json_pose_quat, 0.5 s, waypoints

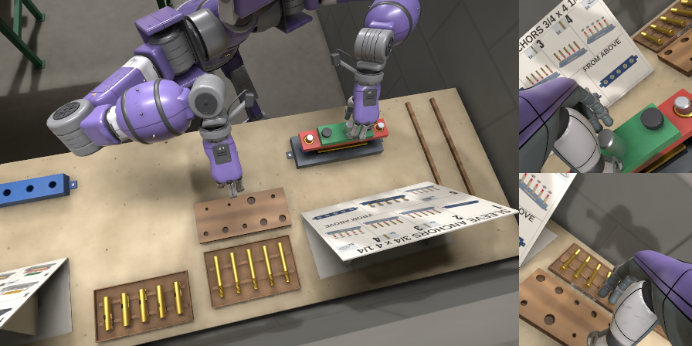R 452 -243 205, 0 0 -100, 94 -35 0, 46, tips 15 17 124, 24 77 125, 6 78 125, -10 41 66. L 493 115 154, 0 0 -100, -89 45 0, 40, tips 15 -19 124, 24 -74 125, 6 -74 125, -10 -40 63. Base. Camera 657 -340 920, -23 21 -95, 56 82 4
{"right": {"position": [0.452, -0.243, 0.205], "rotation": [0.000, 0.820, 0.572, 0.001], "gripper": 0.046, "thumb": [0.015, 0.017, 0.124], "index": [0.024, 0.077, 0.125], "middle": [0.006, 0.078, 0.125], "ring": [-0.010, 0.041, 0.066]}, "left": {"position": [0.493, 0.115, 0.154], "rotation": [0.001, 0.523, -0.852, -0.001], "gripper": 0.040, "thumb": [0.015, -0.019, 0.124], "index": [0.024, -0.074, 0.125], "middle": [0.006, -0.074, 0.125], "ring": [-0.010, -0.040, 0.063]}, "base": [0.000, 0.000, 0.000]}

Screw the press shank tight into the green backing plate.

{"right": {"rotation": [0.000, 0.822, 0.569, 0.000], "thumb": [0.015, 0.016, 0.124], "ring": [-0.010, 0.041, 0.065]}, "left": {"position": [0.493, 0.115, 0.168], "gripper": 0.045, "thumb": [0.015, -0.016, 0.124], "index": [0.024, -0.077, 0.125], "middle": [0.006, -0.077, 0.125], "ring": [-0.010, -0.040, 0.066]}}
